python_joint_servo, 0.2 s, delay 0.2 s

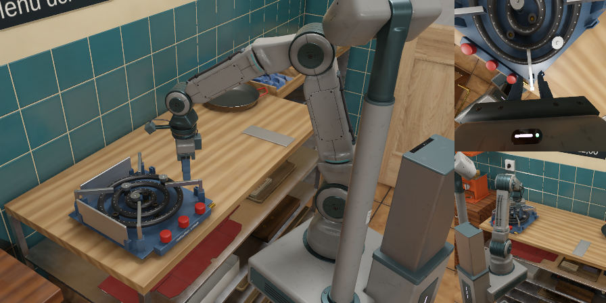R joints -24 11 9 112 -2 57 -24, 418 224 130, 0 0 -100, 85 -53 0, 30. Torso joints 455. Base. Camera -450 825 845, 64 -56 -53, -66 -76 0
arm.servo_j([-0.425, 0.189, 0.150, 1.959, -0.036, 0.996, -0.421])
arm.gripper.move(0.030)
torso.move(0.455)
base.move(0.000, 0.000, 0.000)

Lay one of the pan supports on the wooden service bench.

arm.servo_j([-0.421, 0.231, 0.147, 2.005, -0.044, 0.910, -0.422])
